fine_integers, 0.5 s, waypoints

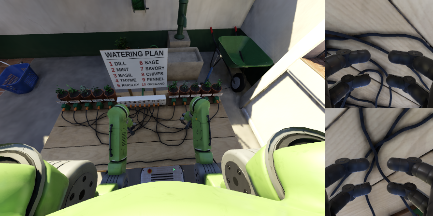R 394 -202 70, 7 0 -100, 56 82 4, 20, tips 19 -18 131, 18 18 130, -18 18 131, -18 -18 131. L 370 216 71, 5 12 -99, -66 75 6, 20, tips 18 18 130, 18 -18 130, -18 -18 131, -18 18 131. Base. Camera 101 -4 764, 53 -3 -85, -6 -100 0
39435,-20167,6956,9113,29379,335,2026,1878,-1835,13091,1842,1792,13029,-1842,1802,13061,-1842,-1827,13069,37020,21573,7061,-10625,28535,1443,2033,1843,1826,13023,1842,-1807,13048,-1842,-1838,13091,-1842,1797,13065,0,0,0

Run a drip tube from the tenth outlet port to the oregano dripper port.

29446,-18628,4912,15036,27130,-281,2018,1876,-1853,13108,1842,1829,13043,-1842,1833,13055,-1842,-1848,13083,25663,37697,5332,-17362,25526,686,2008,1843,1819,13024,1842,-1860,13087,-1842,-1878,13102,-1842,1876,13084,15,0,7
